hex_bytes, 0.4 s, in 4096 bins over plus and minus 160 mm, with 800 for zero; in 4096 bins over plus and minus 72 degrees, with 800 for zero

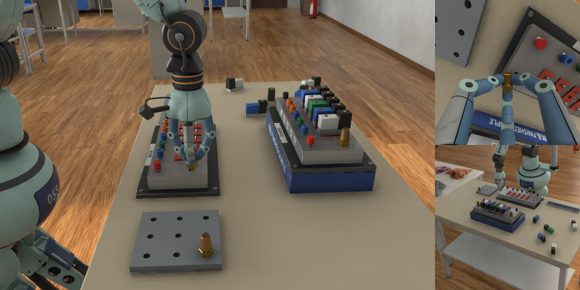R -61 383 731, 0 100 -1, 1 1 100, 13, tips 0 -15 146, 13 7 146, -12 7 146. Base. Camera 1294, -1 44 90, 100 2 0

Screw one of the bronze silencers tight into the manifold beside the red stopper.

8398BA82D800800800FFF8007CA82483E81E8317C482682F800800800
